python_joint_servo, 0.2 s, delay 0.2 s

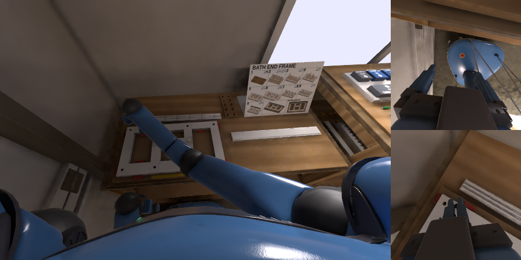R joints -46 46 64 -3 -78 5, 586 290 907, 41 34 -85, 65 -76 0, 10. L joints 3 -44 141 0 -97 -2, 174 220 744, 0 0 -100, 0 -100 0, 94. Torso joints 588. Base. Head -4 56. Camera 101 -5 1502, 56 -4 -83, -7 -100 0
right.servo_j([-0.802, 0.799, 1.111, -0.055, -1.353, 0.090])
right.gripper.move(0.010)
left.servo_j([0.046, -0.770, 2.461, 0.001, -1.690, -0.043])
left.gripper.move(0.094)
torso.move(0.588)
base.move(0.000, 0.000, 0.000)
head.move(-0.073, 0.978)

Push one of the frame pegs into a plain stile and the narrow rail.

right.servo_j([-0.850, 0.860, 0.961, -0.036, -1.262, 0.059])
right.gripper.move(0.000)
left.servo_j([0.045, -0.769, 2.461, 0.001, -1.690, -0.042])
